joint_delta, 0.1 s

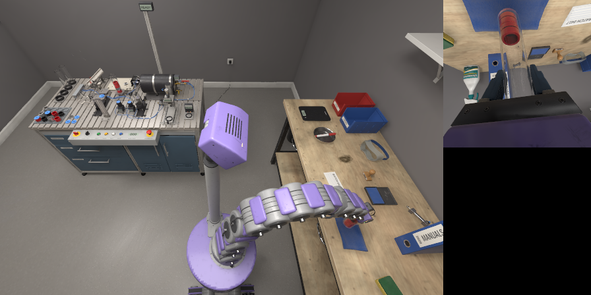R joints -8 6 1 26 -3 5 2, 647 84 211, 69 10 -72, -14 99 0, 53. Torso joints 32. Base. Camera -14 -208 1094, 3 61 -79, 100 -4 1

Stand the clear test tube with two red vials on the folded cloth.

R506520494492505489508494 B500500500
